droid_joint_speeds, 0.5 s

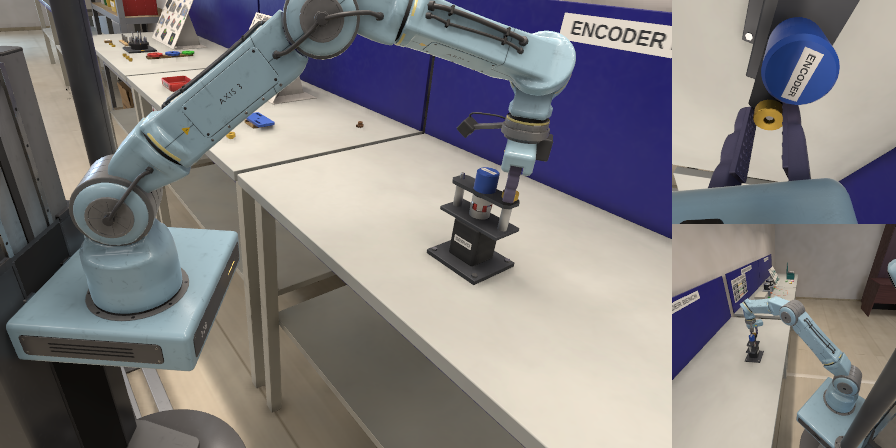R joints -13 44 -9 63 -19 88 -2, 682 95 168, 0 0 -100, 32 95 -1, 25. Torso joints 508. Base. Camera 423 -626 497, -4 86 -50, 100 6 3

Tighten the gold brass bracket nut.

[-0.19, 0.09, -0.51, -0.08, 0.35, 0.11, 1.84, 1.00, 0.000, 0.000, 0.000, 0.000]
